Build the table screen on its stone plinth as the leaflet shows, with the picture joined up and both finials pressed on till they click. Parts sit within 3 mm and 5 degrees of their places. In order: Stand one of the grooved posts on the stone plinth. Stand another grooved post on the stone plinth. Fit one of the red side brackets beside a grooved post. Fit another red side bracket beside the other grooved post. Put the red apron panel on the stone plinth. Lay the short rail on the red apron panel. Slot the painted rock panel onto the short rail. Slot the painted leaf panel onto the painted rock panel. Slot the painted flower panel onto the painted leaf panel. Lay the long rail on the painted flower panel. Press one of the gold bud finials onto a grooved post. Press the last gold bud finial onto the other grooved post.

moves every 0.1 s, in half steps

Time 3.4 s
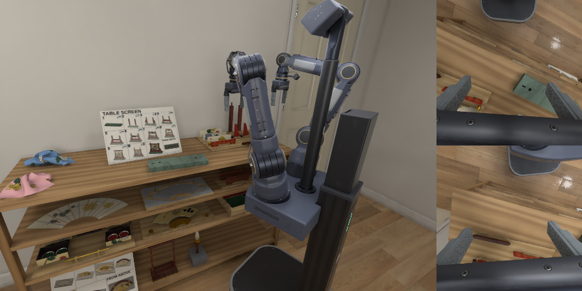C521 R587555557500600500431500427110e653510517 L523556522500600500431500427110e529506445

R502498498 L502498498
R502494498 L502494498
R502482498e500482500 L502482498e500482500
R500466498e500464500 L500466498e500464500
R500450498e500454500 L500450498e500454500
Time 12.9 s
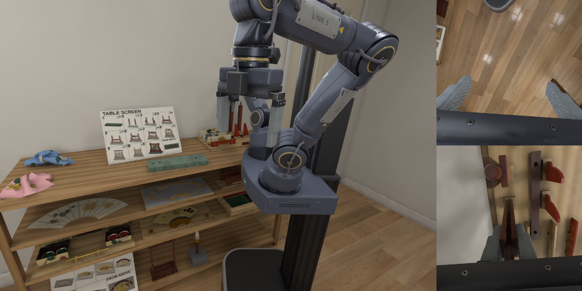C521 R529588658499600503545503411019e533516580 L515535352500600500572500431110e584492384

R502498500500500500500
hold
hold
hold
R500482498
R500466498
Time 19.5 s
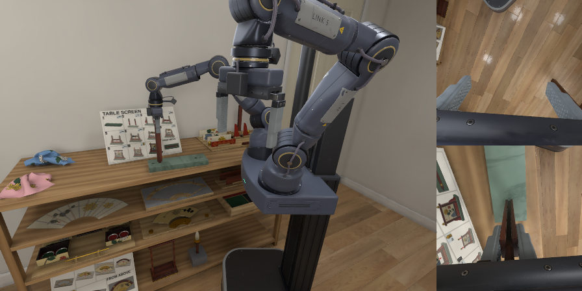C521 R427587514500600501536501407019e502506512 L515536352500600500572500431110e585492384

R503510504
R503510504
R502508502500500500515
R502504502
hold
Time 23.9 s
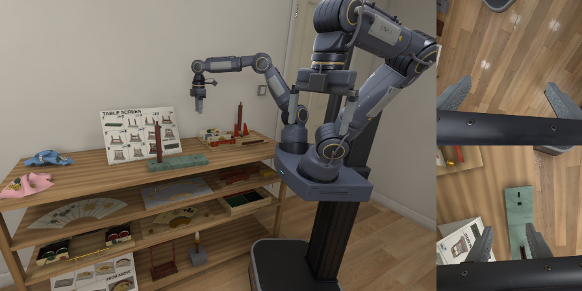C521 R476566543500600500535500406047e555500538 L559536374500600500571500430110e630491406

hold
hold
hold
R514498524
R529498550
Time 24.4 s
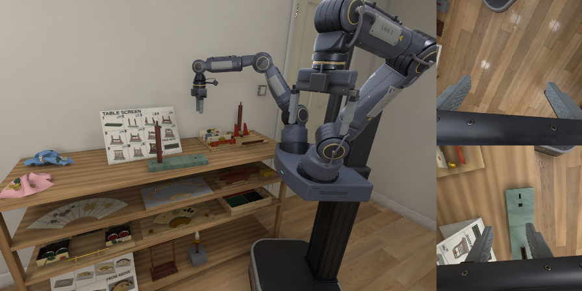C521 R478566546500600501535501406047e555500539 L560536374500600500571500430110e630491406

R549494583500498500500
R562492599
R564490606500498500500
R560494607500498500500
R558498608
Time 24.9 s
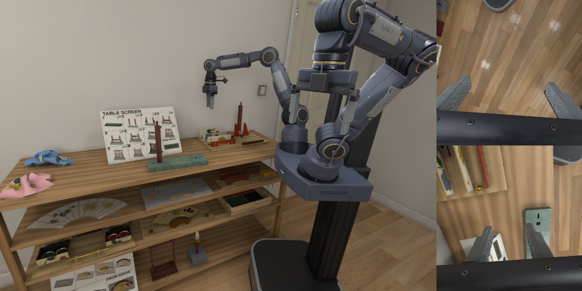C521 R492565571500600500537500407047e566493551 L560535374500600500571500430110e630491406

R560502607502498500500
R562500607502496500500
R562496607
R561494603500498500500e525496528
R556494596500498500500
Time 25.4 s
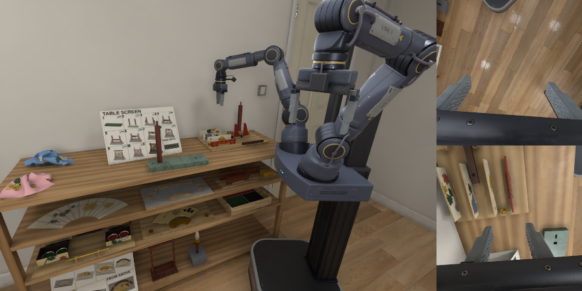C521 R507565597500600501539501408047e574491561 L560535375500600500571500430110e630491406

R556496600
R559496605502498500500
R560496607502498502500
R559496605500498502500
R560498607500498500500
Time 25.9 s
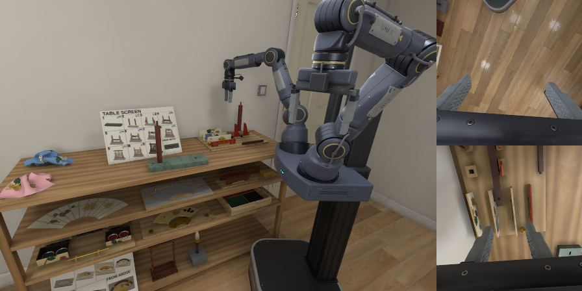C521 R521564624499600501541501409047e577493569 L560535375500600500571500430110e630491406

R560500609502496500500
R562500607
R565502602
R568506598500498500500
R568510598
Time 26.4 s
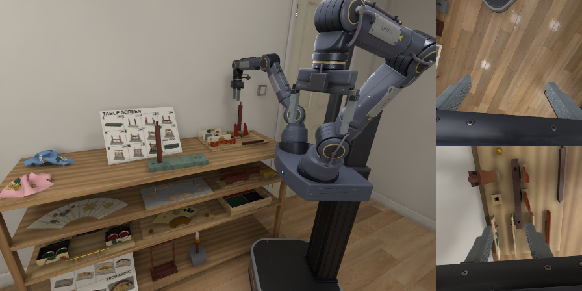C521 R537565651500600501543501410047e574499580 L560535375500600500571500430110e630491406

R563514590502498500500
R555516580502498502500
R541512560
R527508538
R515502518
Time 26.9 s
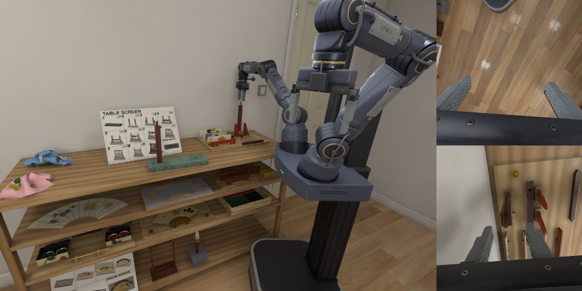C521 R547568667499600502544502410047e574508592 L560535375500600500571500430110e630491406

hold
hold
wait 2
R502498498500498500500
hold
hold
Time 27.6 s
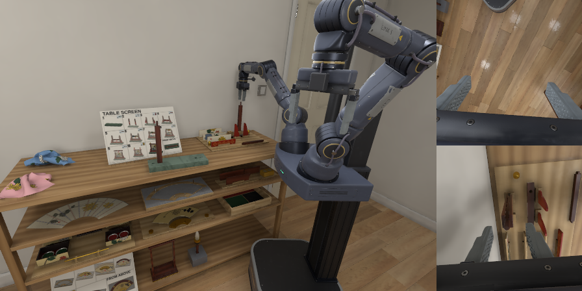C521 R547568667499600502545502411047e574509592 L560535375500600500571500430110e630491406

hold
R499522496
R497548496e485504497
R497564496
R500566498
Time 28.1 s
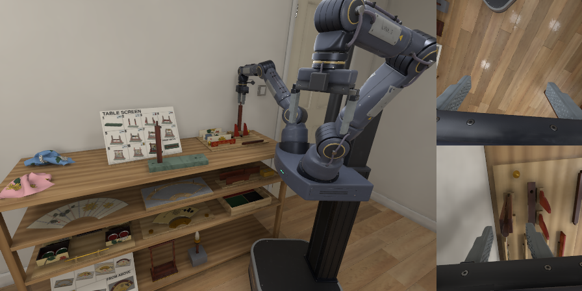C521 R547576667499600502545502411047e572509592 L560535375500600500571500430110e630491406

R504562497
R504550499
R502532500
R500518500
R500508500
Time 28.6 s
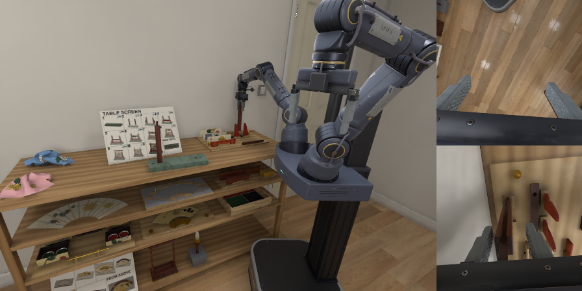C521 R547588667499600502545502411047e570511593 L560535375500600500571500430110e630491406

R502502500
hold
R502496500500502500460
R502498500500502500460
R502498500500500500460
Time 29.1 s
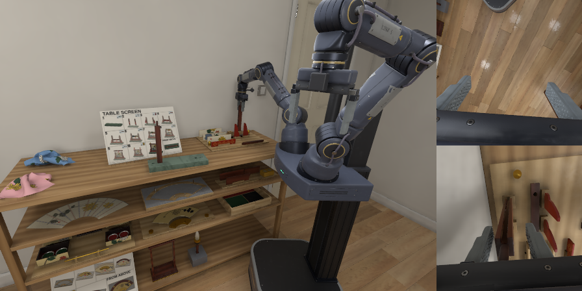C521 R547588667499600502544502410042e570512593 L560535375500600500571500430110e630491406

R502498500500500500460
R502498498500500500473
hold
hold
hold
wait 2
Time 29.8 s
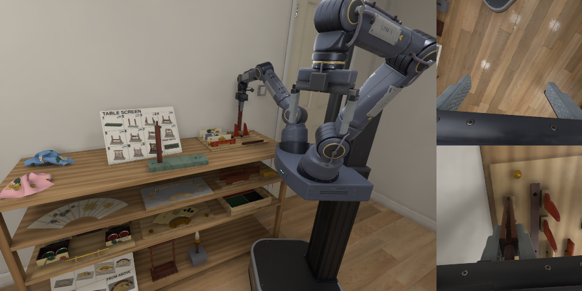C521 R547588667499600502544502410019e570512593 L560535375500600500571500430110e630491406

R502484500
R504468501
R504456501
R501454494
R486452476
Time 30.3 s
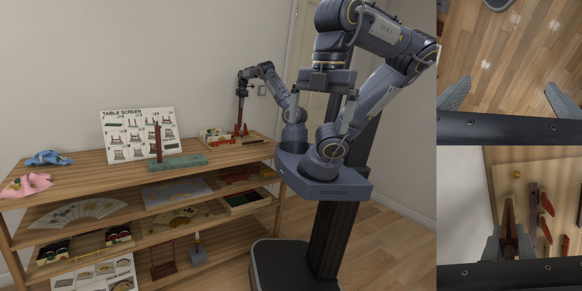C521 R547580666499600502544502410019e572510592 L560535375500600500571500430110e630491406

R467454453
R451462428
R439468411500502500500
R436474404
R436480402
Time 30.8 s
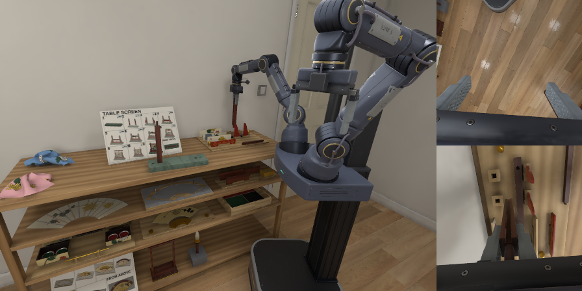C521 R533572647499600502543502410019e573500581 L560535375500600500571500430110e630491406

R433486400500502500500e497474450
R433492400
R435492398498502498500
R439492397
R441492397498502500500
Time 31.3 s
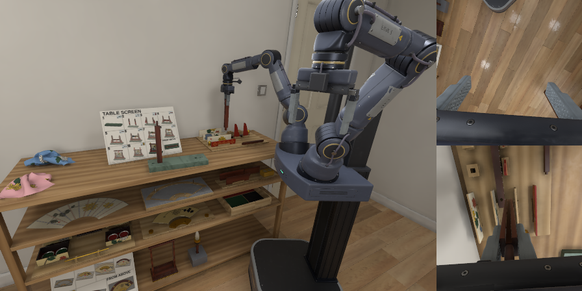C521 R516570621500600502542501409019e572495569 L560535375500600500571500430110e630491406

R443492398
R446494402500502500500
R445498398
R445500398498502500500
R445500396498502500500e477500459
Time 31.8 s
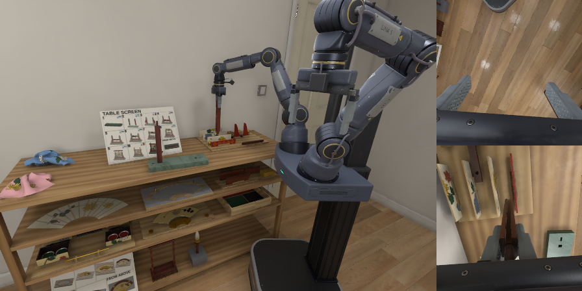C521 R502569595500600501540501408019e570493561 L560535375500600500571500430110e630491406

R447496394
R446494392500502500500
R447494394
R447498398498502500500
R450502399498502500500
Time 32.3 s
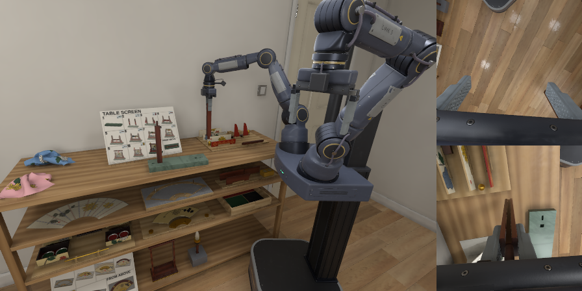C521 R488569568500600501539501408019e563495550 L560535374500600500571500430110e630491406

R452502399
R453508395498502500500e464522447
R454514390
R458522392500504500500
R461528397
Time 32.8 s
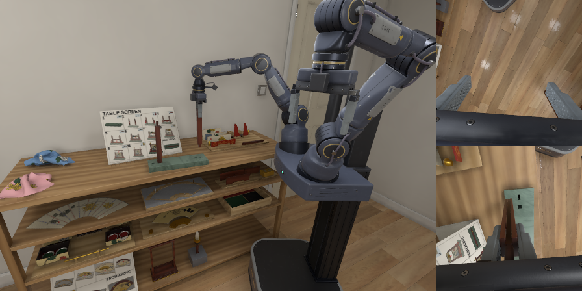C521 R476573540501600501536501407019e553501537 L560536374500600500571500430110e630491406

R471540426498502502500
R481546453
R493538481
R501524496
R505512503
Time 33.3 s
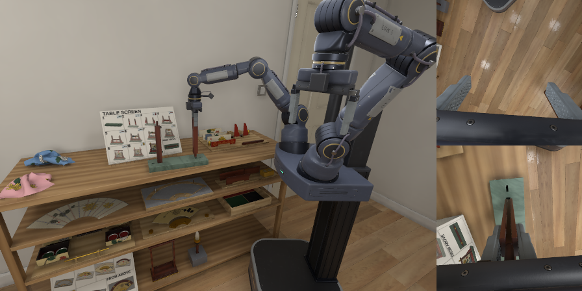C521 R472582531500600500536500407019e549506531 L560536374500600500571500430110e630491406

R505506503
hold
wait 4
R503498504
R503498506
hold
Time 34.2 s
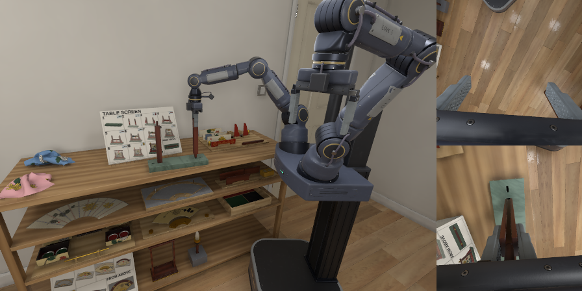C521 R472583532500600500536500407019e549506532 L560536374500600500571500430110e630491406

hold
hold
R502500502
R502504502
R504506501
R505506503
